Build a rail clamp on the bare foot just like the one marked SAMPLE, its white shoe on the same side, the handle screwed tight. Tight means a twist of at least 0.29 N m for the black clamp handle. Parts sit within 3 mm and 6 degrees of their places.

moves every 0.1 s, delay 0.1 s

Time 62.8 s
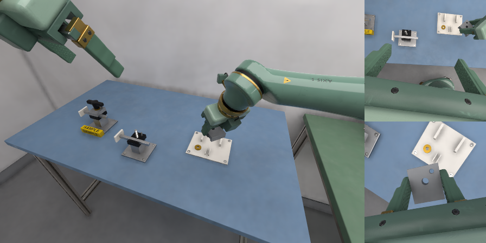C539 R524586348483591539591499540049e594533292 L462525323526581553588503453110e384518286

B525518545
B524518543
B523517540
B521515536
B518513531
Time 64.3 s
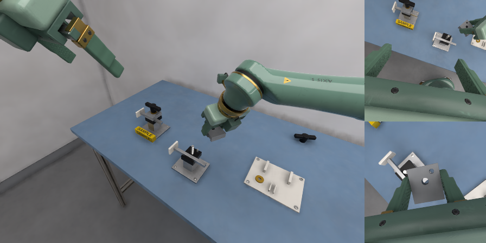C539 R524586348483591539591499540049e596533289 L462525323526581553588503453110e386518286

hold
R498500500500505500500
R495501500500510500500
R492501500500515500500
R491501500500518500500
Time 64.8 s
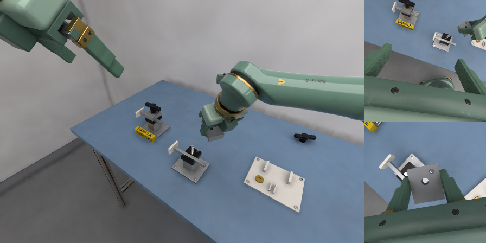C539 R522586348488591541596500528049e592533291 L462525323526581553588503453110e386518287

R491501500500520499500
R490502500500520499500
R488502500500520500500
R487502500500520500500
R488503500500520500500
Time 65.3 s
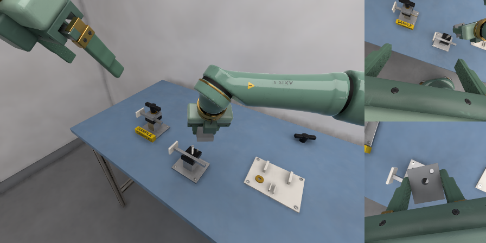C539 R516588348504591542600500492049e580531295 L462525323526581553588503453110e386518287

R488504499500520500500
R488504499500520500500
R489505499500519499500
R491506499500519499500
R494506499500519500500
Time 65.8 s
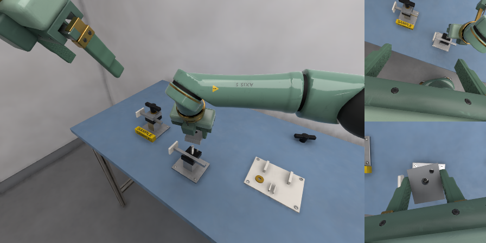C539 R511591348519591538590499457049e566532297 L462525323526581553588503453110e386518287

R496506498500517500500
R498508498500513500500
R499512499500507500500
R500514499
R500509499
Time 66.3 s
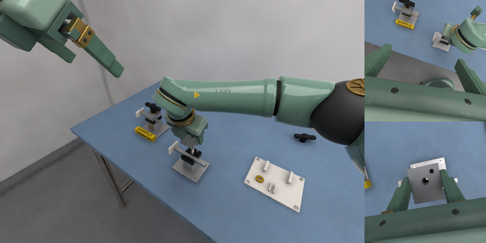C539 R509596348525591533580499441049e560535298 L462525323526581553588503453110e386518287

R500503499
hold
hold
hold
R501501500
R501504500
